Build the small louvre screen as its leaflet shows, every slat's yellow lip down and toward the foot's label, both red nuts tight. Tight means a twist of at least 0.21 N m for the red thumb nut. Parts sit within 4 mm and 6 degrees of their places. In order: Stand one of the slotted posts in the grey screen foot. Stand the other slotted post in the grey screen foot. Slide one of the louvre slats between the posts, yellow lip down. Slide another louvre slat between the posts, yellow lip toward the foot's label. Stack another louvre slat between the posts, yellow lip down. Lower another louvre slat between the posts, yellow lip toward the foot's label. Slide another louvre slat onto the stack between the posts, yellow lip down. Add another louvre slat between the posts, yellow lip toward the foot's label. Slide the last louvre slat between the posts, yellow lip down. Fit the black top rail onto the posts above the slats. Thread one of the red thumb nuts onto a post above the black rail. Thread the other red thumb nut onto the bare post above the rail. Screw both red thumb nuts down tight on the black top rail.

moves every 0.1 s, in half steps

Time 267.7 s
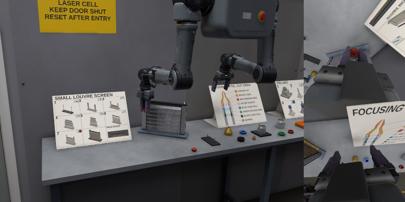C515 R615597684490597523589498546094e644552586 L494616627500600500425500566027e534554551

L497454558500462500500
L497456558500464498500
L497456560500464498500
L499460560500462500500
L499464558500462500500
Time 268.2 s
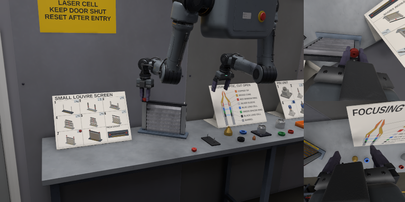C515 R615596685490597523589498546094e644552586 L493604643500600500406500535027e524550565

L499468556500464500500
L499472552500468500500
L499480544500472500500
L499488532500480500500
L500494518500488500500
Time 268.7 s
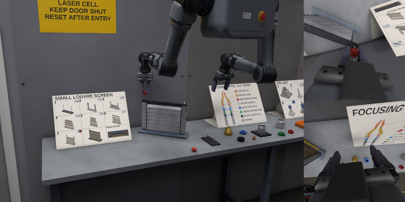C515 R615596684491597523589498546094e644552586 L493598656499600501400499508027e521544578

L500496510
L498496508496498500500
hold
L498496506496500498500
hold
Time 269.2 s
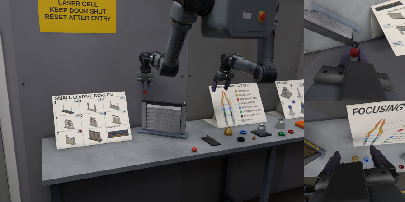C515 R615597684491597523589498546094e644552586 L493598656499600502400499504027e522544579

hold
hold
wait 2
L496510506
L494522504
L496530500
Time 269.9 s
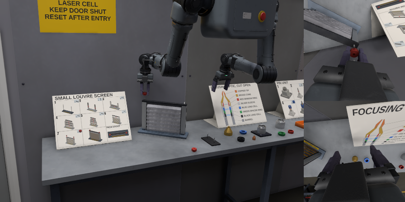C515 R615596685490597523589498546094e644552586 L493599657498600506400498505027e525545579

L500500500500500500500
hold
hold
hold
hold
